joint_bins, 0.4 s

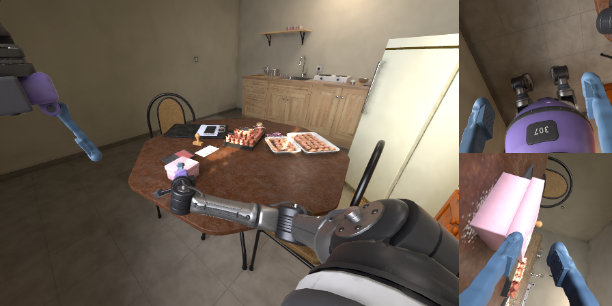R joints 31 35 -38 96 -30 -70 -14, 647 -378 87, 84 -52 -17, 15 -9 98, 30. L joints 112 -1 -74 69 106 -111 76, 443 -51 352, 0 0 -100, 0 -100 0, 100. Torso joints 156. Camera 102 -67 493, 60 -65 -48, -74 -68 0

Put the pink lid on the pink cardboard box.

125 129 128 137 127 122 126 77 128 128 128 128 128 128 128 255 128
